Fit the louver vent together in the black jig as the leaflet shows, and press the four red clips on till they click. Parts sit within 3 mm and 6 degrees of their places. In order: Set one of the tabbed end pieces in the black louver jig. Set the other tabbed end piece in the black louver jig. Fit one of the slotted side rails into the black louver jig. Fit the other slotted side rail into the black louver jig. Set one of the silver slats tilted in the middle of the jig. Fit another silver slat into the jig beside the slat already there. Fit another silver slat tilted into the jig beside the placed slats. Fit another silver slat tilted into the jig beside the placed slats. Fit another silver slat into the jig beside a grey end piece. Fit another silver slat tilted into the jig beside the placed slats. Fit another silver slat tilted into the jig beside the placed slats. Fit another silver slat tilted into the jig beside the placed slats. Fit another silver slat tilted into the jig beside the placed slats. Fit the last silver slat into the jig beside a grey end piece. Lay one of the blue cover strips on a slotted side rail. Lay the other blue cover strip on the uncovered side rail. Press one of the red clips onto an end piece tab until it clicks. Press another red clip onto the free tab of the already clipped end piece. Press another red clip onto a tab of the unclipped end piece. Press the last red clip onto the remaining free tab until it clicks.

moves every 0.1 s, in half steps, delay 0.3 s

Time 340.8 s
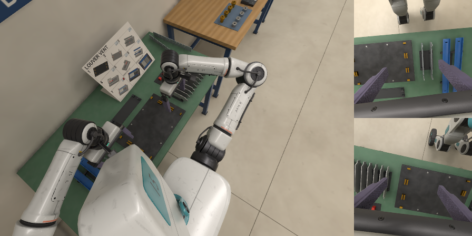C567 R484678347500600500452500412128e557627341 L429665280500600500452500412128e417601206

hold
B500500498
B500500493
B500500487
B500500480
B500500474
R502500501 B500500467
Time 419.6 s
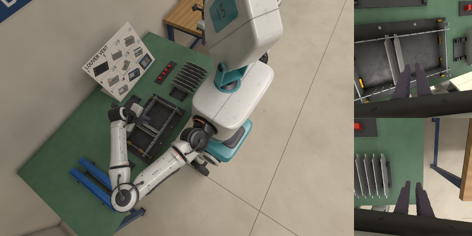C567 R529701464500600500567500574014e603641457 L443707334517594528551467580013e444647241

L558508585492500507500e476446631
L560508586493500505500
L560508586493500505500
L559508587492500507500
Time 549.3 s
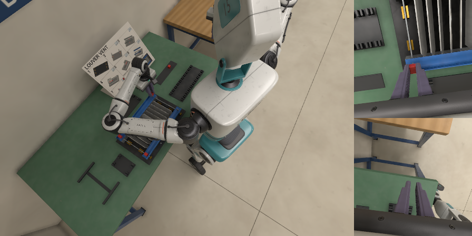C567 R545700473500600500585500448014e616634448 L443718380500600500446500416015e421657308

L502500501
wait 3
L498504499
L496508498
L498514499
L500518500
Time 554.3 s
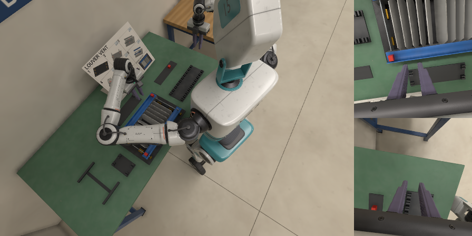C567 R514708463501600500585499448029e587630453 L427703365500600500446500416024e421652292

R399526467 L459496463
R401528468 L480498482
R405530470 L494500494
R420534476 L500500500500500500500
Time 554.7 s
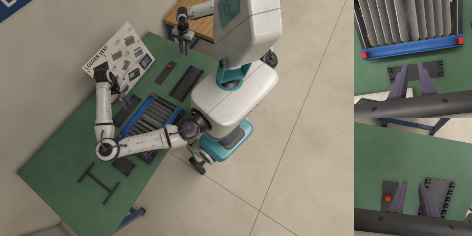C567 R492714455501600500585499448029e565632450 L411701350501600500446500416024e423652278

R439538482501498503500 L500500500
R465538490
R486536497501500503500
R496522503
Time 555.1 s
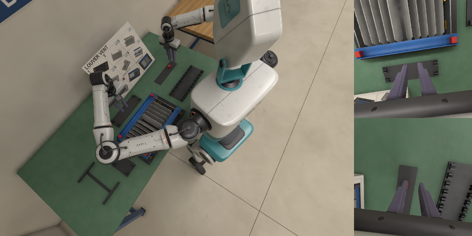C567 R472721448501600499585499448029e544639442 L408701348501600500446500416024e424652277

R499508502
hold
hold
R499512502
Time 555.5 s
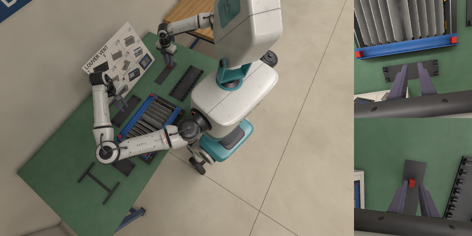C567 R467728447500600499585499448029e539644439 L408701348501600500446500416024e424652277

R497524501
R498530499
R498528499
R500516500
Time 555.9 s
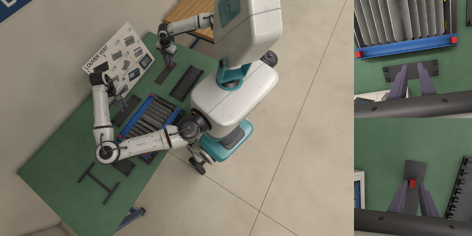C567 R466729447500600500585500448029e539645439 L408701348501600500446500416024e424652277

R500504500
hold
R500500500500502500472
hold
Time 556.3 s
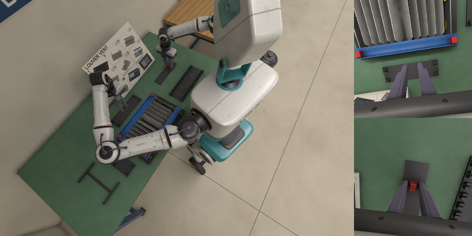C567 R466735447500600500585500448029e538648439 L408701348501600500446500416024e424652277

hold
hold
hold
hold
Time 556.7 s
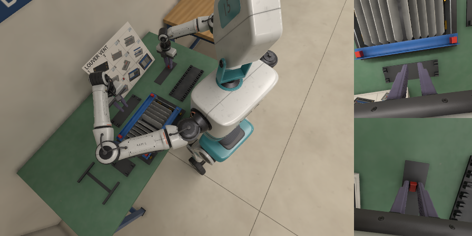C567 R466735447500600500585500447016e538648439 L408701348501600500446500416024e424652277

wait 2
R501480498500498500500
R502458492500496500500
R504440472500486500500
R510438448500476500500
R514454433500468500500
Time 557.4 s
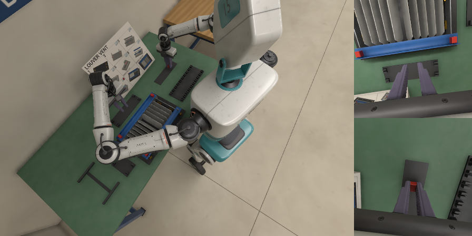C567 R466732447500600500586500448015e539647439 L408701348501600500446500416024e424652277

R516474426498464499500
R515486424498462499500
R514490421498462499500
R514492421498464499500
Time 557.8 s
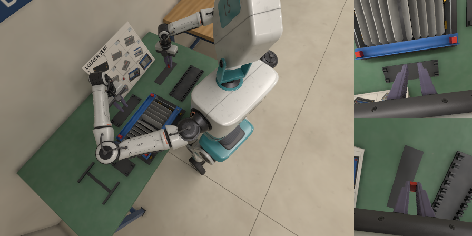C567 R468720435499600500594501466015e542638440 L409701348501600500446500416024e424652277

R515490424500464500500e493480487
R515490424500462500500e491478484
R516492422498462499500e488486484
R514490421498464499500e485494485
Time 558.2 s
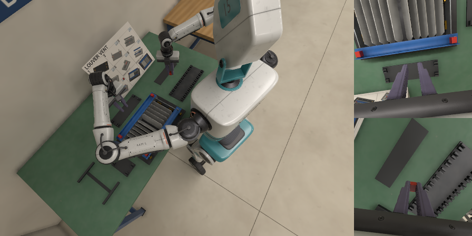C567 R472718417499600500600501494015e542634439 L408701348501600500446500416024e424652277

R515490424500464500500e485492482
R515490424500462500500
R515490424498462499500
R515490424498464499500
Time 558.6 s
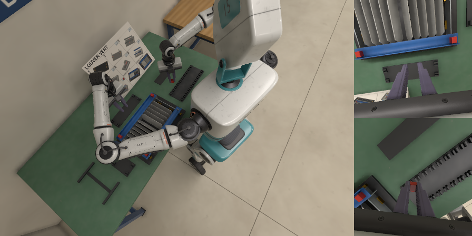C567 R475716400499600500597501523015e540631435 L408701348501600500446500416024e424652277

R516492422500464500500
R516492422500464500500
R513490423498464499500
R513490423498462499500
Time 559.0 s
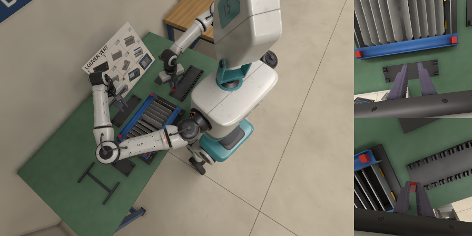C567 R478714383500600500587500550015e535629430 L408701348501600500446500416024e424652277

R515494424500462500500
R515502428500466500500
R512512436500470500500
R506524460497482501500
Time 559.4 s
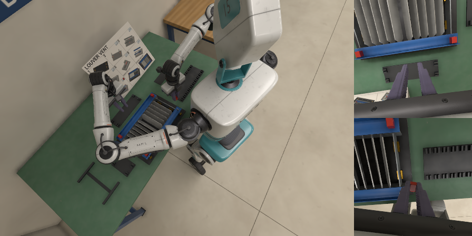C567 R481712365500600500569500573015e529628423 L408701348501600500446500416024e424652277

R502530483497492501500
R502522496
hold
R500500500
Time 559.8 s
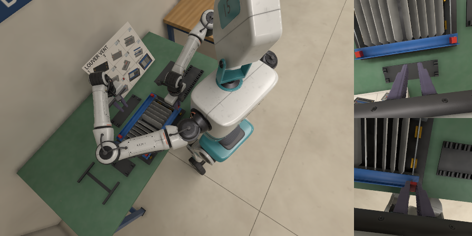C567 R483715354500600500554500584015e524629415 L408701348501600500446500416024e424652277

hold
R500500500
R498504499503500499500
R496508498
R498512499
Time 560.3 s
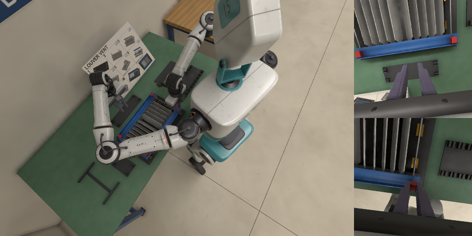C567 R484717354499600499553501585015e523631415 L408701348501600500446500416024e424652277

R500518500
R500520500
R500518500
R500516500
